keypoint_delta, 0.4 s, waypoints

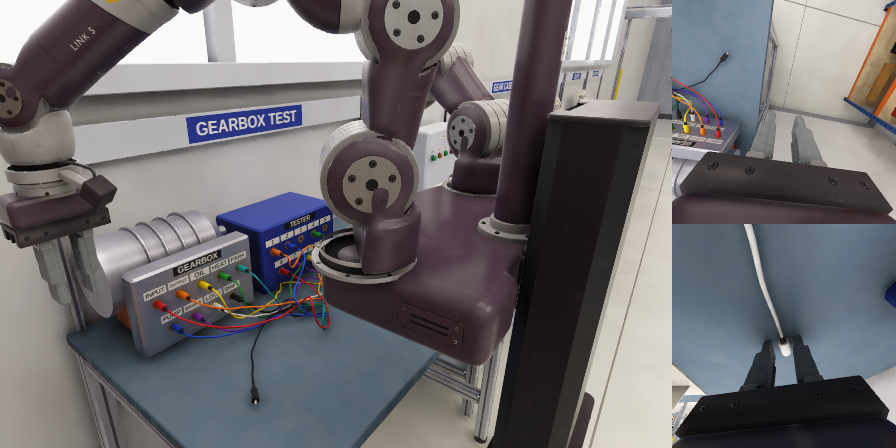R 104 552 1190, 11 90 42, -97 0 26, 28. L -320 255 449, 0 100 0, -61 0 -79, 25. Base. Camera 1431, 0 36 93, 100 0 0

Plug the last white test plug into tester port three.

R500500500474501507527501493 L500500500 B500500500
